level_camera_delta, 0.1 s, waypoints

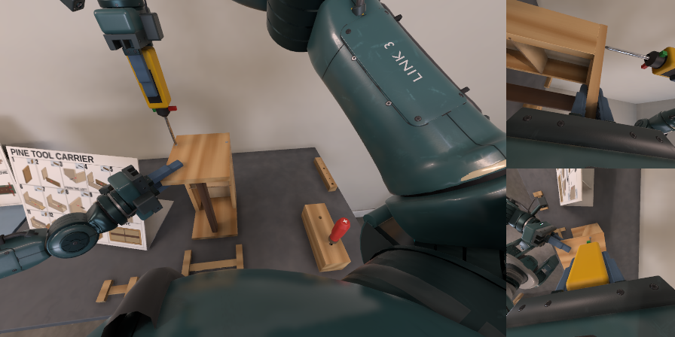R -206 139 386, 1 100 0, -12 0 99, 42. L -179 301 301, 64 0 77, 0 -100 0, 15. Base. Head -26 45. Camera 593, 0 70 71, 100 0 0

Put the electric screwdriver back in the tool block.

R500499500500501500490 L500501500501500500485 B499500500 E500500
